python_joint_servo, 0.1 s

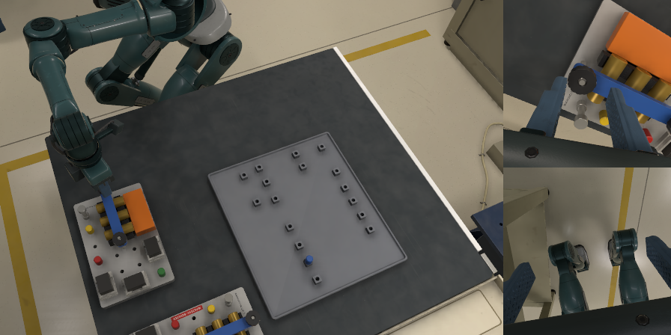R joints 104 15 -70 88 -76 114 -101, 416 -29 228, 0 0 -100, 0 -100 0, 110. L joints 96 -14 83 91 84 98 101, 433 464 97, 0 1 -100, 2 100 1, 40. Torso joints 164. Base. Camera 516 1039 1034, -35 -37 -86, -77 63 4
right.servo_j([1.820, 0.265, -1.216, 1.541, -1.321, 1.987, -1.769])
right.gripper.move(0.110)
left.servo_j([1.671, -0.236, 1.453, 1.594, 1.467, 1.702, 1.755])
left.gripper.move(0.040)
torso.move(0.164)
base.move(0.000, 0.000, 0.000)

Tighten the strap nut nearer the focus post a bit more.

left.servo_j([1.668, -0.244, 1.448, 1.604, 1.468, 1.706, 1.840])
